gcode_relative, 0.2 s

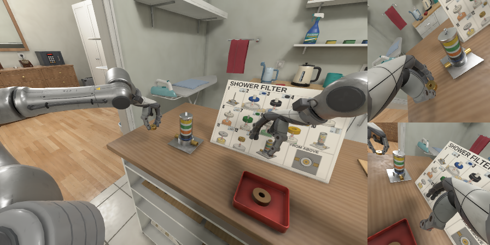R 581 68 1004, -16 20 -97, 76 64 0, 68, tips 12 9 134, 26 92 136, 7 93 136, -11 43 71. L 502 489 972, 1 -1 -100, -100 0 -1, 23, tips 15 -28 134, 26 -67 136, 7 -67 135, -11 -44 64. Head 35 28. Camera 129 55 1281, 72 51 -47, 58 -81 0

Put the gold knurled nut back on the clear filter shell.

T2 G91 G1 X8.9 Y-11.8 Z32.0 A0.0 B0.0 C0.0 S8.3
T2 M100 (ring) 0.0 -0.8 -1.9
